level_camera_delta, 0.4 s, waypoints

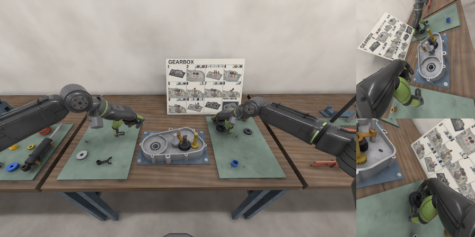R 214 530 485, 2 100 -3, -62 4 78, 23, tips 16 21 106, 16 73 107, 6 45 64, -10 42 58, -22 41 52. L -186 422 373, 0 100 0, -81 0 -58, 28, tips 16 -17 107, 16 -76 107, 6 -44 74, -10 -41 66, -22 -39 60. Base. Head 0 43. Camera 542, 0 68 73, 100 0 0

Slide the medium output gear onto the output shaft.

R477437487500514500485t500502500i500496499m500500500r500499501l500500500 L500500500500500500499t499500500i500501500m500500499r500500500l500500500 B500500500 E501500
